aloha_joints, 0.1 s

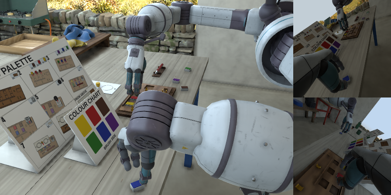R joints 128 16 -87 99 99 -57 -12, 635 236 68, 0 0 -100, -5 100 0, 32, tips 21 32 153, 30 85 155, 5 84 154. L joints -36 71 82 103 115 -75 -52, 486 656 61, 0 0 -100, -70 71 0, 39, tips 21 -28 153, 30 -88 154, 5 -88 154. Torso joints 269. Base. Camera 315 1128 540, 26 -84 -48, -96 -30 -1
[-0.633, 1.246, 1.427, 1.801, 2.007, -1.316, -0.909, 0.33, 0.021, -0.028, 0.153, 0.030, -0.088, 0.154, 0.005, -0.088, 0.154, 2.229, 0.285, -1.521, 1.728, 1.722, -0.988, -0.217, 0.27, 0.021, 0.032, 0.153, 0.030, 0.085, 0.155, 0.005, 0.084, 0.154, 0.269, 0.000, 0.000, 0.000]

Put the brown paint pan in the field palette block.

[-0.633, 1.246, 1.428, 1.803, 2.007, -1.317, -0.907, 0.33, 0.021, -0.029, 0.153, 0.030, -0.088, 0.154, 0.005, -0.088, 0.154, 2.226, 0.327, -1.513, 1.793, 1.722, -0.993, -0.214, 0.29, 0.021, 0.031, 0.153, 0.030, 0.086, 0.155, 0.005, 0.085, 0.154, 0.269, 0.000, 0.000, 0.000]
